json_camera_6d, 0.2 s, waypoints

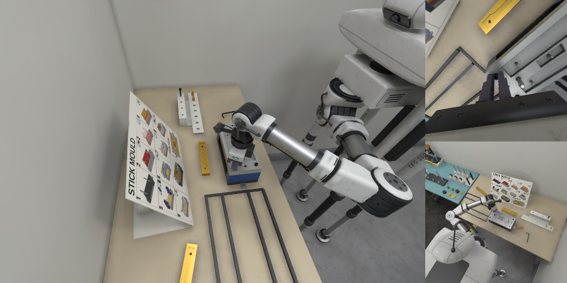R 81 82 733, -6 67 74, 34 -69 64, 11. Base. Camera 1564, 5 -67 -74
{"arm": {"position": [0.081, 0.082, 0.733], "rotation": [-0.939, -0.290, 0.185, 0.339, -0.686, 0.644], "gripper": 0.011}, "base": [0.000, 0.000, 0.000]}

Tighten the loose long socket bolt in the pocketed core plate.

{"arm": {"position": [0.080, 0.083, 0.733], "rotation": [-0.617, -0.607, 0.501, 0.785, -0.429, 0.447], "gripper": 0.000}, "base": [0.000, 0.000, 0.000]}
